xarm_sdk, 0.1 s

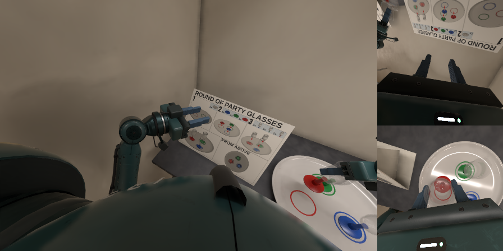R 365 -417 186, 34 5 -94, 15 -99 0, 53. L 401 46 314, 63 -76 -18, 77 64 0, 44. Base. Camera 105 18 600, 64 15 -76, 23 -97 0
right.set_servo_cartesian([364.8, -416.8, 186.0, 179.9, -20.3, 8.8])
right.set_gripper_position(413)
left.set_servo_cartesian([400.7, 45.7, 313.6, 179.2, 79.7, 129.0])
left.set_gripper_position(337)
base.move(0.0, 0.0, 0.0)

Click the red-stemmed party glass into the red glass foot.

right.set_servo_cartesian([337.8, -415.0, 170.0, 179.9, -19.8, 9.8])
right.set_gripper_position(347)
base.move(0.0, -0.1, 0.0)
